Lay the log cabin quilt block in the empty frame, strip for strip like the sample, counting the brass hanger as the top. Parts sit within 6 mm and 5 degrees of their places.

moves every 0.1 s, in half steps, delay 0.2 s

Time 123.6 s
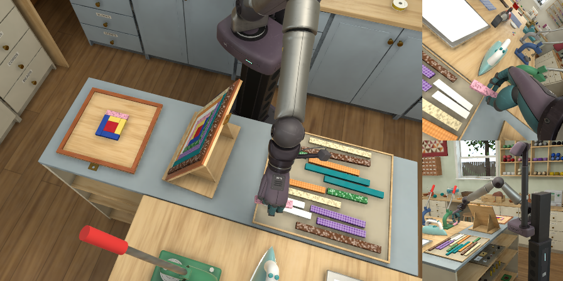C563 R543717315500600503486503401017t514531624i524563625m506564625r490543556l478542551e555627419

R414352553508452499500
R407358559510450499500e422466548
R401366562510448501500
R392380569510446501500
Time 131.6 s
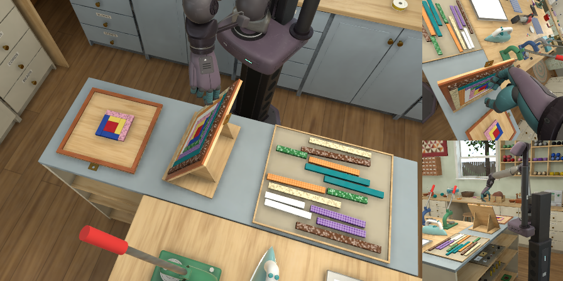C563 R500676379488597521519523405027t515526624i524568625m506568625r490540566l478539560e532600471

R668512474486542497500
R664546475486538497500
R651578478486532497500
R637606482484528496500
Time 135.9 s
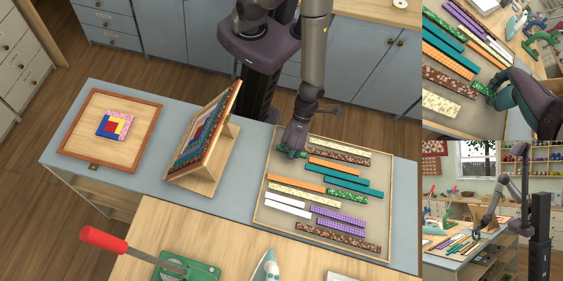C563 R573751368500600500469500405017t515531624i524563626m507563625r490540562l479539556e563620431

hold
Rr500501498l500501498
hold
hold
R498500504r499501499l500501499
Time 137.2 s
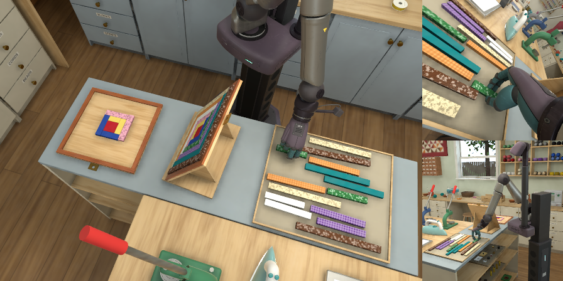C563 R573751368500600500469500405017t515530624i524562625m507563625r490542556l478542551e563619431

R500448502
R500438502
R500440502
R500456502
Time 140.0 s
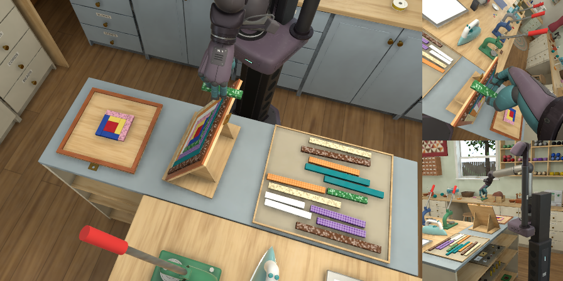C563 R504670375504599513471514405017t515530624i524562625m507562625r490542556l478542551e536600479

R344582510506500499500
R350592510506500499500
R354600509508500499500
R360606509508500499500e417542407
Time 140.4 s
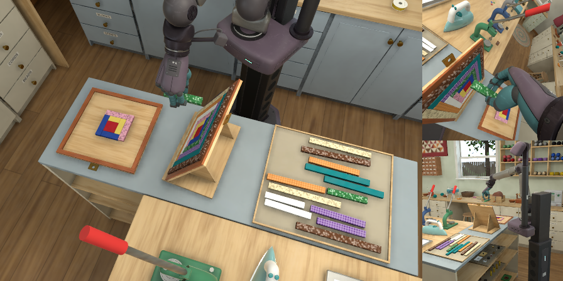C563 R477681376506598517472518406017t515530624i524562625m507562625r490542556l478542551e530601466

R363610506506498499500e409550410
R367614506506498499500
R369616506
R373620505504500498500
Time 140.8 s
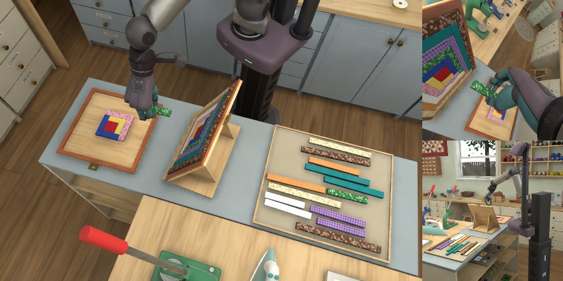C563 R454698377507597522473523407017t515530624i524562625m507562625r490542556l478542551e516607450

R375622503504500498500
R375622503506500499500
R379620501
R385616502504500500500
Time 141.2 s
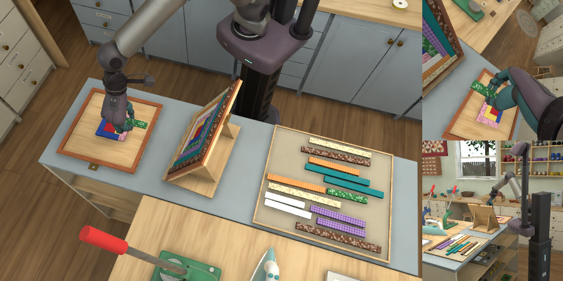C563 R433718377508596526473527407017t515530624i524562625m507562625r490542556l478542551e499619439

R399604501
R413588501
R434568499t502512497i500495499m499495498r500501499
R452548499
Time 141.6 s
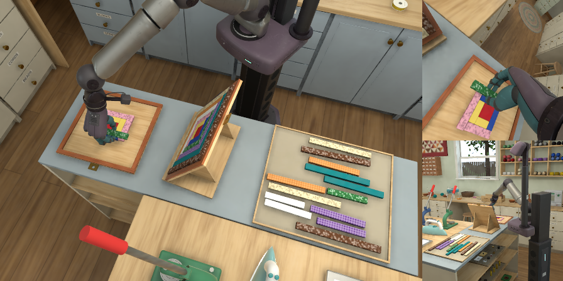C563 R414737377509596528474530408017t515530624i524562625m507562625r490542556l478542551e482637432

R474528501
R488512501500500500500
hold
hold
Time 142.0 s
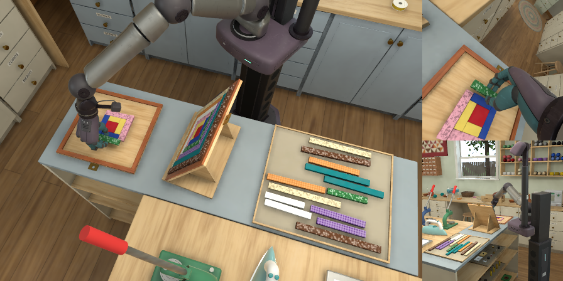C563 R406745377508596528474529408017t516531624i524563626m506562625r490543556l478542550e474649431

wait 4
R502496500
hold
hold
R502498502
hold
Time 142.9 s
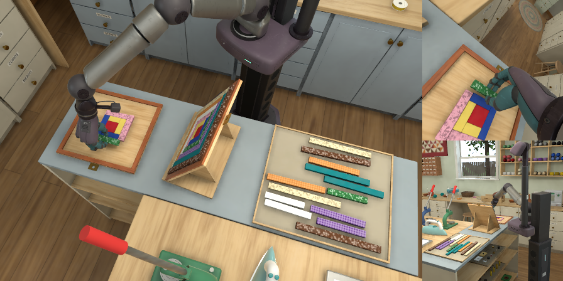C563 R406745377509596528474530408017t516531624i524563626m506562625r490543556l478542550e474650431

hold
R504512502
R504524502500498502500
R504528502
R502522502
R502514504
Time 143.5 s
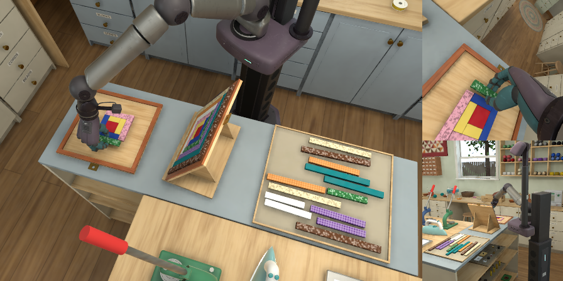C563 R406747377508596528474529408017t516531624i524563626m506562625r490543556l478542550e473650431

R503506508
R503502510t500512496
R503498510t500509498i499495499m500496499
Rt500503499i500498499m500499499
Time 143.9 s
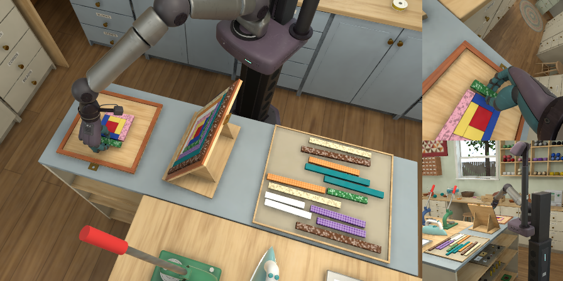C563 R406750378508596528474529408017t516531624i524563626m506562625r490543556l478542550e473651430

Rt500499500i500501500m500501500
Rt501497500i500504500m500503500
Rt501496500i500505500m500504500
hold
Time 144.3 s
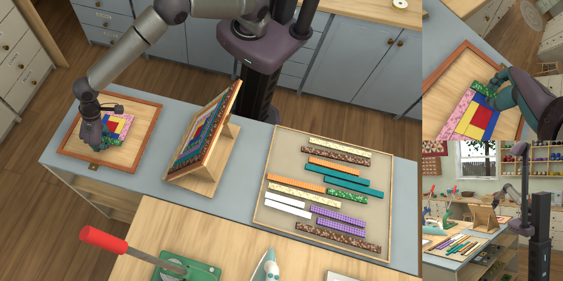C563 R407750378508596528474529408019t515529625i525563626m506564625r490543556l478542550e473650431

Rt500499500r500499504l500499503
Rt499500500r500499503
Ri499500500r500498507l501498506
Rr500499504l500499503
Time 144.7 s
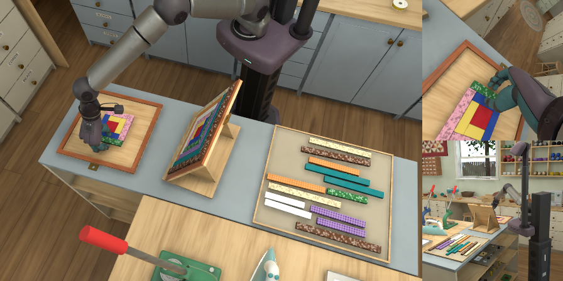C563 R407750378508596528474529408026t516526625i525568626m506567625r490542557l478541552e473650431

hold
Rr500500502l500500502
hold
Rr500500502
Rr500500502l501500502
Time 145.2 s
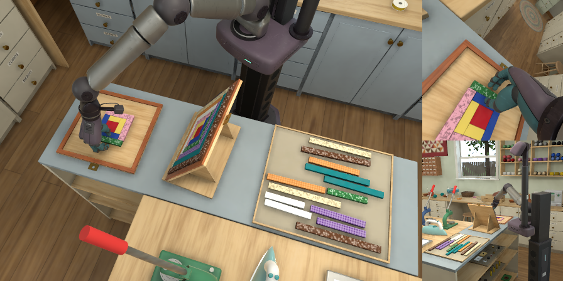C563 R407750378508596528474529408026t515526625i524568626m506567625r490541563l478540557e473650431

R502492502
R502482502
R512470499t500501500i500499500r500499501
R529460495
R555448490e543446494
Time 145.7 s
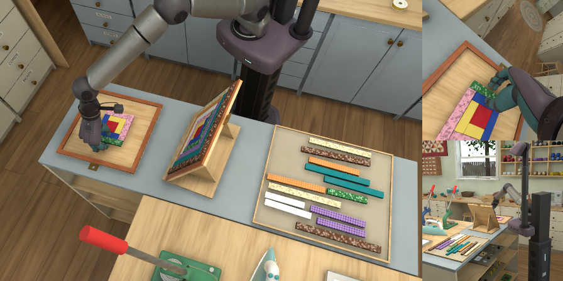C563 R407748378508596528474529408026t515526625i524568626m506567625r490541565l479540559e473650431

R580434484498500500500e561426496
R603418479
R619402476496500500500
R632394474496500500500
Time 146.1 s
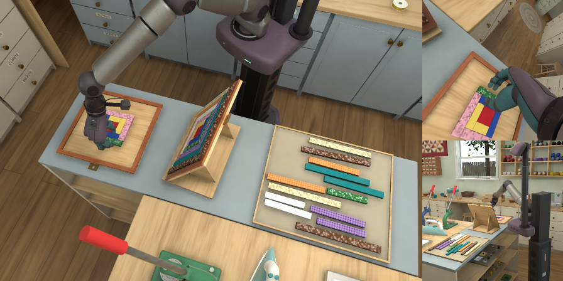C563 R416740376507596528474529408025t516527625i524567626m506567625r490540566l479540559e479642431

R635390474496500502500
R635388474496500502500
R635388474
R634386474496500500500
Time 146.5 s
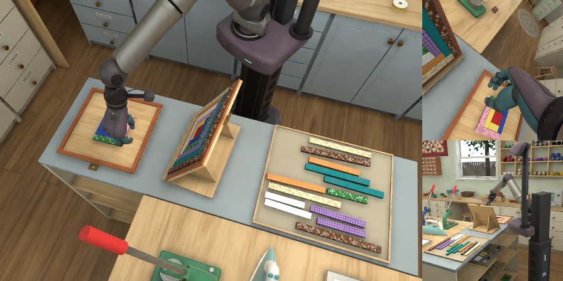C563 R437723372507596525474526407025t516527625i524567626m506567625r490540566l479540559e495625434

R634386474494500499500
R633386476494498499500
R633386478494500501500
R633386478494500501500
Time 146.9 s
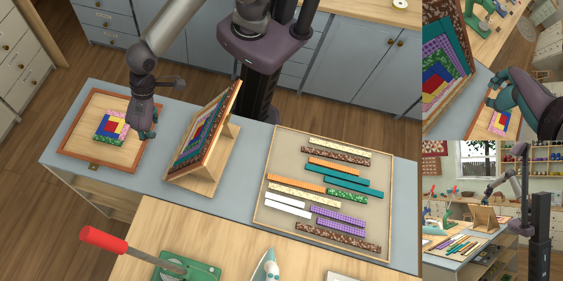C563 R459704367506597523474523406025t516527625i524567626m506567625r490540566l479540559e512612440

R633386478494500501500
R635390476494500501500
R639394477494500501500
R646410473494500501500
